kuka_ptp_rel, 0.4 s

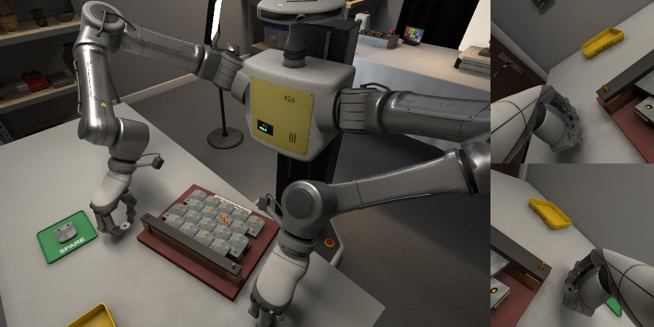R joints 114 57 -114 105 -105 45 -105, 628 -133 21, -1 0 -100, 99 11 -1, 18, tips 16 33 134, 26 68 136, 7 67 135, -11 47 60. L joints 111 81 -125 138 46 -56 101, 565 277 21, -1 1 -100, -99 -11 1, 18, tips 16 -34 134, 25 -68 135, 6 -67 135, -11 -47 60. Torso joints 556. Base. Camera 772 408 589, -58 -50 -64, -63 78 -4

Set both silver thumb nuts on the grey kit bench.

R: PTP_REL {A1 -0.18, A2 -0.20, A3 0.01, A4 0.03, A5 -0.34, A6 -0.02, A7 0.39}
R: GRIP(2.8)
L: PTP_REL {A1 -0.23, A2 -0.08, A3 0.01, A4 -0.08, A5 -0.24, A6 0.05, A7 0.13}
L: GRIP(2.9)
